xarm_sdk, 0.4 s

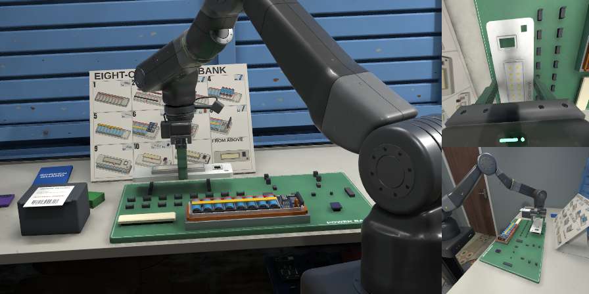R 713 180 64, 0 0 -100, -97 23 0, 75. Camera -613 470 476, 93 -27 -26, -29 -96 -4
arm.set_servo_cartesian([713.5, 180.0, 64.3, -179.8, 0.2, -103.0])
arm.set_gripper_position(582)

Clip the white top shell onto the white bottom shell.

arm.set_servo_cartesian([631.5, 152.7, 81.7, -178.1, -0.1, -103.0])
arm.set_gripper_position(480)
